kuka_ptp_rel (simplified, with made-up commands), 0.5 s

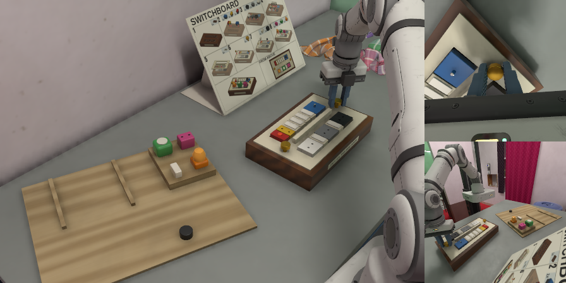R joints 47 62 63 0 54 166, 539 -504 75, 0 0 -100, -54 -84 0, 24. Torso joints 554. Base. Camera -36 465 788, 59 -51 -62, -66 -75 -1

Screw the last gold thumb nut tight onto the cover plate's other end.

PTP_REL {A1 -0.03, A2 -0.08, A3 0.10, A4 0.16, A5 0.04, A6 -45.87}
GRIP(38.5)
